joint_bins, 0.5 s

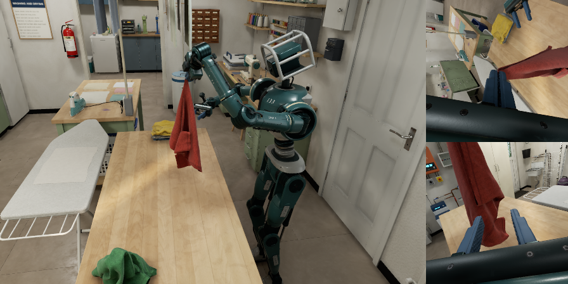R joints 31 74 -43 121 156 -13 -84, 470 -172 1163, 58 81 -7, 81 -58 0, 45. L joints 103 20 -43 64 101 -95 -111, 528 48 1452, 18 -74 -64, -14 63 -77, 2. Torso joints 500. Base. Camera 662 1352 1790, -17 -87 -46, -98 18 2

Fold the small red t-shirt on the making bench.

128 128 128 128 128 128 128 104 128 128 128 128 128 128 126 0 128 128 128 128
